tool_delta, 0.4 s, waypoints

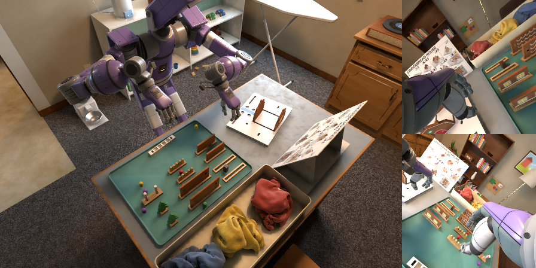R -148 723 723, 0 100 0, 79 0 -61, 41, tips 15 19 124, 21 75 126, 4 75 126, -13 75 122. L 129 844 843, 6 100 2, -71 2 71, 31, tips 15 -24 124, 24 -69 125, 6 -70 125, -10 -41 66. Base. Camera 1816, 0 76 65, 100 1 0

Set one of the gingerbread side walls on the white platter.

R500500500500500500500t500500500i500500500m500500500r500500500 L599515516498497507501t500501500i500500500m500500500r500500500 B500500500
